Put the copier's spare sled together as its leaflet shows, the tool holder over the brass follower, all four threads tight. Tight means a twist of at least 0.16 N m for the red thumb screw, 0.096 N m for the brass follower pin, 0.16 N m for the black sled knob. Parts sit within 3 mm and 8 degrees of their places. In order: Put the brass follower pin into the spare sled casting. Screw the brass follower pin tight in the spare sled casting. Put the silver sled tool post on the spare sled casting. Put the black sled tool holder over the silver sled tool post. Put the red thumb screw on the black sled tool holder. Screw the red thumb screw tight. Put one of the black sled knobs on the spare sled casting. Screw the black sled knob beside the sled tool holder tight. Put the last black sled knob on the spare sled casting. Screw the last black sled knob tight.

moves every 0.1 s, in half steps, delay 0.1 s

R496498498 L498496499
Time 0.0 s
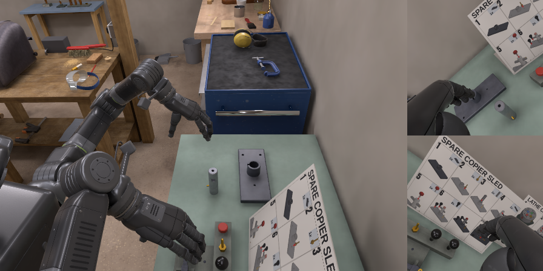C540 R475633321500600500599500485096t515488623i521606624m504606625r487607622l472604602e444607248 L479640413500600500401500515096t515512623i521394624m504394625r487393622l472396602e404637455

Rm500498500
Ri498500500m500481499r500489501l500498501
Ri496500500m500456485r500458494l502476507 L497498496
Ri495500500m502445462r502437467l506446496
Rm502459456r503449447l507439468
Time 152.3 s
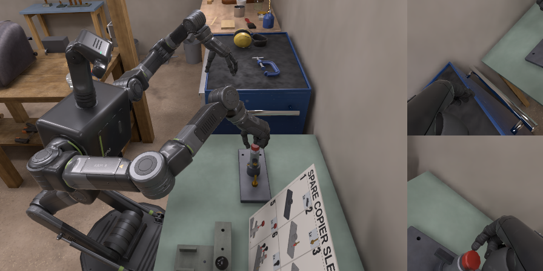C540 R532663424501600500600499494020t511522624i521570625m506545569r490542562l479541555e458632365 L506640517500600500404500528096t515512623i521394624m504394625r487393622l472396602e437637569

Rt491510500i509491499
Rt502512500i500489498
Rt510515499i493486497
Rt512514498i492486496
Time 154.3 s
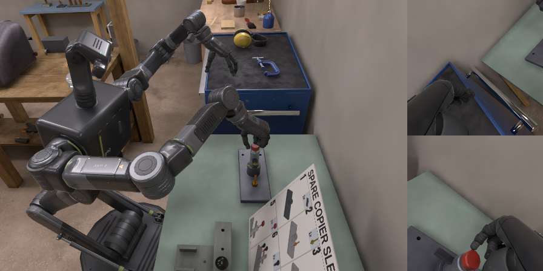C540 R532663424501600500600499494019t506524624i524569625m506545569r490542562l479541555e458632364 L506640517500600500404500528096t515512623i521394624m504394625r487393622l472396602e437637569

Rt497511500i503490499
Rt507513499i495487497
Rt512515498i492485495
Rt513509500i493489497
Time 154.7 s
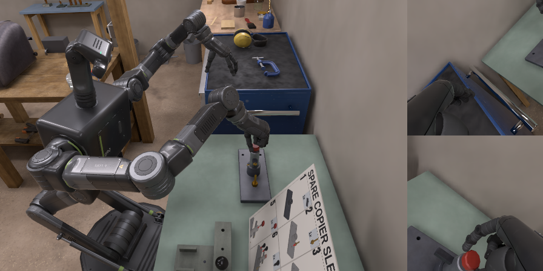C540 R532663424501600500600499494003t500534624i530559625m506545569r490542562l479541555e458632364 L506640517500600500404500528096t515512623i521394624m504394625r487393622l472396602e437637569

Rt513508499
Rt514509498i493490496
Rt514510497i493489495
Rt514511496i492489494
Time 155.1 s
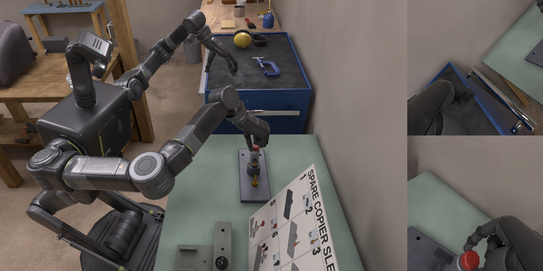C540 R532663424501600500600499494007t503531624i528561626m506545569r490542562l479541555e458632364 L506640517500600500404500528096t515512623i521394624m504394625r487393622l472396602e437637569

Rt514513496i492488495
Rt513514495i493487495
Rt512516495i495486495
Rt510517495i498485496
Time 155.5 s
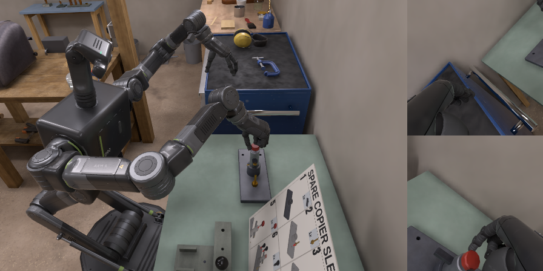C540 R533663424501600500600499494014t512526624i518565625m506545569r490542562l479541555e458632364 L506640517500600500404500528096t515512623i521394624m504394625r487393622l472396602e437637569

Rt504500499i498502500
Rt502497499i499504500
Rt501496500i499505500
Rt497497500i504503500
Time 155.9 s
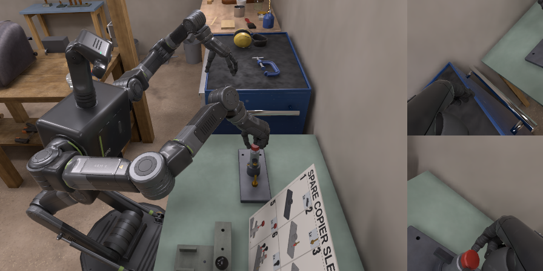C540 R532663424501600500600499494017t517524624i515568625m506545569r490542562l479541555e458632364 L506640517500600500404500528096t515512623i521394624m504394625r487393622l472396602e437637569

Rt489500500i511500500
Rt483505500i516495500
Rt484508500i515492500
Rt492510500i507491499
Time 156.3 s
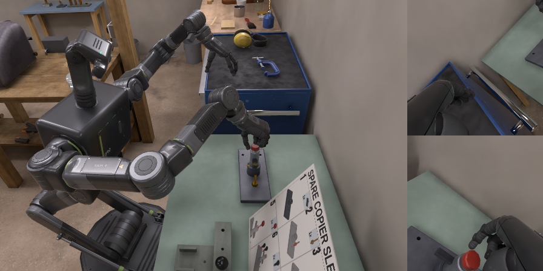C540 R532663424501600500600499494017t503525624i528568626m506545569r490542562l479541555e458632364 L506640517500600500404500528096t515512623i521394624m504394625r487393622l472396602e437637569

Rt503513500i498488498
Rt511515499i492485496
Rt514510499
Ri493490497
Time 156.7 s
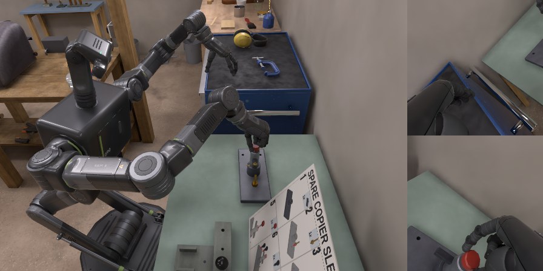C540 R532663424501600500600499494003t500534624i531559625m506545569r490542562l479541555e458632364 L506640517500600500404500528096t515512623i521394624m504394625r487393622l472396602e437637569

Rt513509498i492490496
Rt513510497
Rt513511497i492489495
Rt514513496i493489495
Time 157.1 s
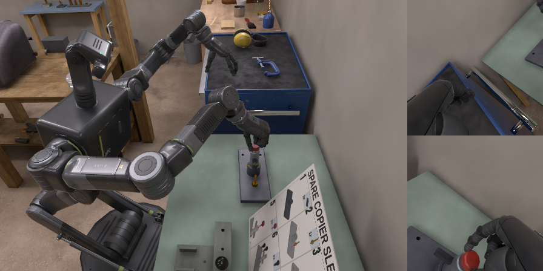C540 R533663424501600500600499494009t504530624i527561626m506545569r490542562l479541555e458632364 L506641517500600500404500528096t515512623i521394624m504394625r487393622l472396602e437637569

Rt514514496i493488495
Rt512516495i494487495
Rt510516494
Rt505500499i497501500
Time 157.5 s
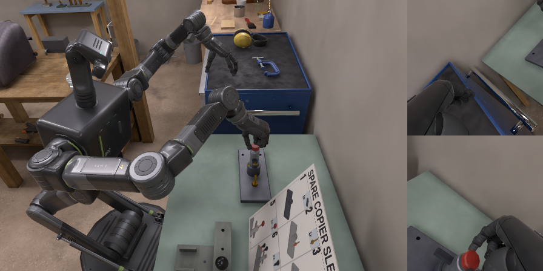C540 R532663424501600500600499494013t514527625i517565625m506545569r490542562l479541555e458632364 L506640517500600500404500528096t515512623i521394624m504394625r487393622l472396602e437637569

Rt503498499i499503500
Rt502496500i499505500
Rt499497500i501504500
Rt491499500i507502500
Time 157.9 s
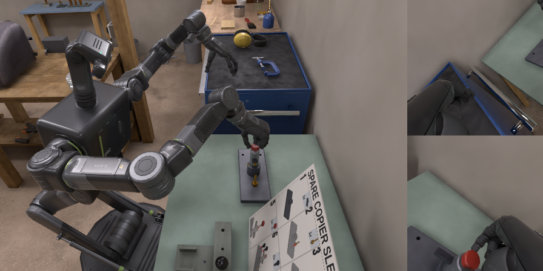C540 R532663424501600500600499494019t517524624i515569625m506545569r490542562l479541555e458632364 L506640517500600500404500528096t515512623i521394624m504394625r487393622l472396602e437637569

Rt484503500i514497500
Rt482508500i516492500
Rt489509500i511491500
Rt499511500i501489499
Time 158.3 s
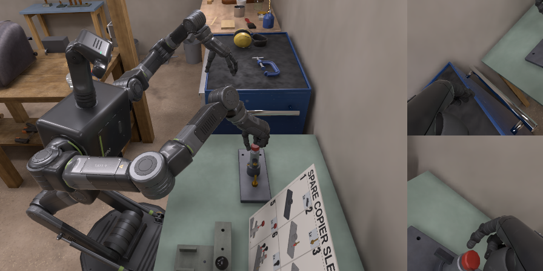C540 R532663424501600500600499494013t500527624i531566626m506545569r490542562l479541555e458632364 L506640517500600500404500528096t515512623i521394624m504394625r487393622l472396602e437637569

Rt509514499i494487497
Rt512515498i491485495
Rt513509499i493489496
Rt513509499i493490496
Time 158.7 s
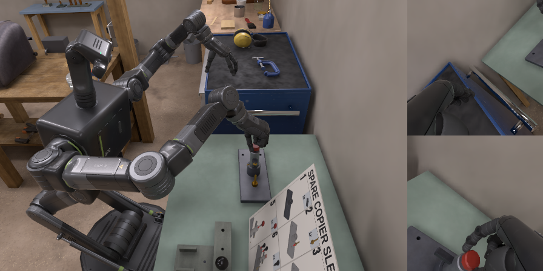C540 R532663424501600500600499494003t500534624i530559625m506545569r490542562l479541555e458632364 L506640517500600500404500528096t515512623i521394624m504394625r487393622l472396602e437637569

Rt514509498
Rt514510497i493489495
Rt514512496i492489495
Rt514513496i492488495
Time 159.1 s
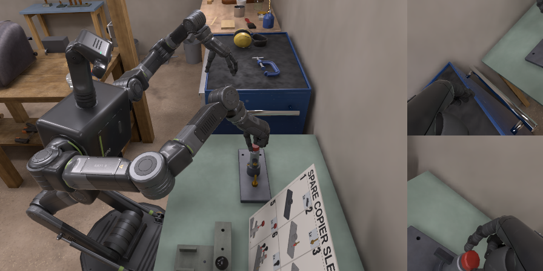C540 R532663424501600500600499494009t505529624i526562626m506545569r490542562l479541555e458632364 L506640517500600500404500528096t515512623i521394624m504394625r487393622l472396602e437637569

R496498498t513515495i493487495
Rt512516495
Ri498485495
Rt503499499i497502500
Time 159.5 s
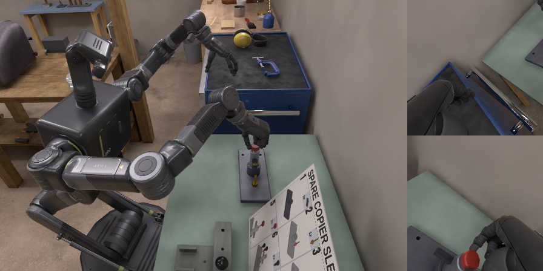C540 R532663424501600500600499494014t515527625i517565625m506545569r490542562l479541555e458632364 L506640517500600500404500528096t515512623i521394624m504394625r487393622l472396602e437637569

Rt502496499i498505500
Rt500496500i499505500
Rt495497500i505503500
Rt487501500i512499500
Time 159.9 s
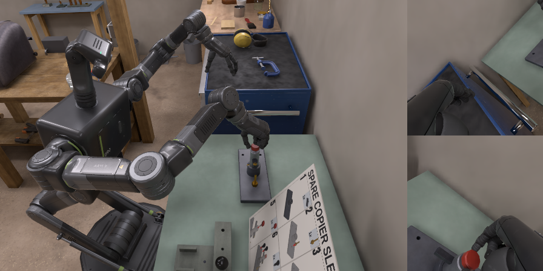C540 R532663424501600500600499494020t517523624i515570625m506545569r490542562l479541555e458632364 L506640518500600500404500528096t515512623i521394624m504394625r487393622l472396602e437637569

Rt482506500i516494500
R498498499t485508500i514492500
Rt494510500i505491499
Rt505513499i496488497
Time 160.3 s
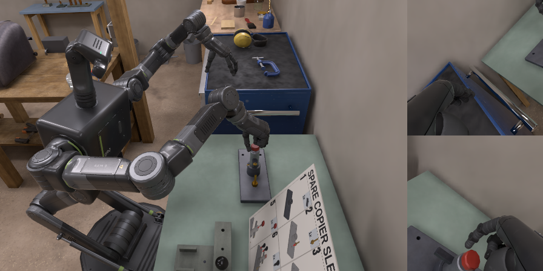C540 R532663424501600500600499494011t498528624i533564626m506545569r490542562l479541555e458632364 L506640517500600500404500528096t515512623i521394624m504394625r487393622l472396602e437637569

Rt511515498i491485496
Rt513510499i493489497
Rt513509499
Rt514509499i494490496
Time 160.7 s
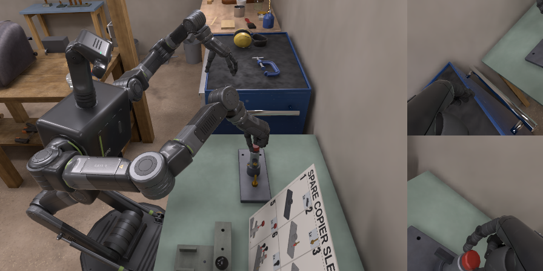C540 R532663424501600500600499494005t501533624i529560625m506545569r490542562l479541555e458632364 L506640517500600500404500528096t515512623i521394624m504394625r487393622l472396602e437637569

Rt513510497i493490495
Rt514511496i492489495
Rt514513496i492489495
Rt514514495
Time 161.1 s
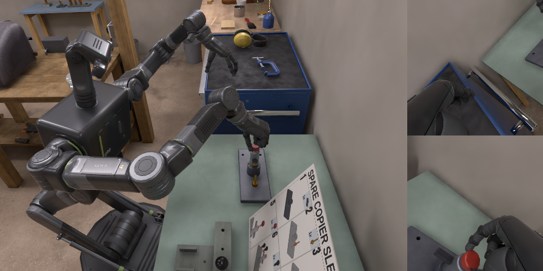C540 R533663424501600500600499494011t506528624i524563625m506545569r490542562l479541555e458632364 L506641517500600500404500528096t515512623i521394624m504394625r487393622l472396602e437637569

Rt513516495i495486495
hold
Rt505500500i496501500
Rt503498499i499504500
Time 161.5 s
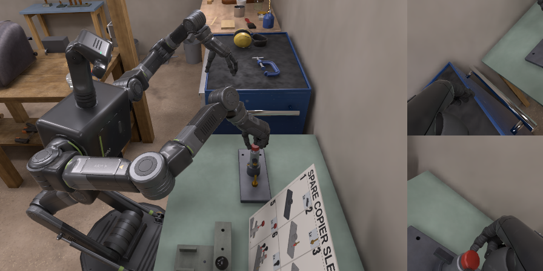C540 R533663424501600500600499494014t515526624i515565625m506545569r490542562l479541555e458632364 L506640517500600500404500528096t515512623i521394624m504394625r487393622l472396602e437637569

Rt502496499i499505500
Rt498497500i502503500
Rt490499500i509501500
Rt483504500i515496500
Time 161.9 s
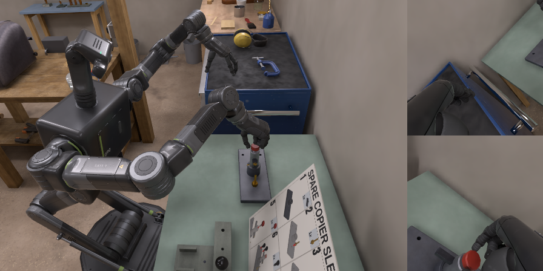C540 R532663424501600500600499494020t516522624i516570625m506545569r490542562l479541555e458632365 L506640518500600500404500528096t515512623i521394624m504394625r487393622l472396602e437637569

Rt483508500i516492500
Rt491510500i509491500
Rt501512500i499489499
Rt510515498i493486496
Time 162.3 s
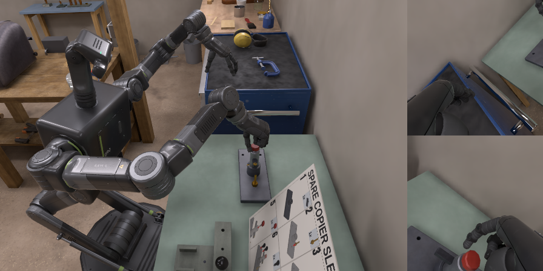C540 R532663424501600500600499494008t498530624i533562626m506545569r490542562l479541555e458632364 L506640517500600500404500528096t515512623i521394624m504394625r487393622l472396602e437637569

Rt512514498i492486495
Rt513509499i493490496
hold
Rt514509498i493490496
